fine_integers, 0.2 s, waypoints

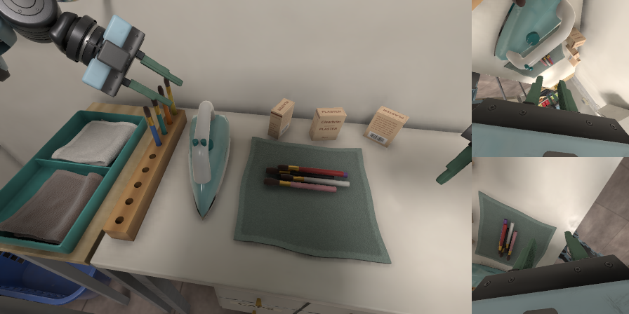R 420 -285 1011, 0 0 -100, -79 -62 0, 56. L 543 184 1050, 14 -77 -62, 68 -39 63, 30. Base. Head 9 49. Camera 201 12 1281, 65 10 -75, 15 -99 0
42010,-28531,101104,-28241,13696,-2,5619,54279,18430,104980,20679,8943,-2527,3002,0,0,0,1516,8487

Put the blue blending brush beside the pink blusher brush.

42019,-28532,101109,-28243,13698,-5,5619,55177,21257,104696,19733,10426,-3120,3002,2,-3,1,1545,8487
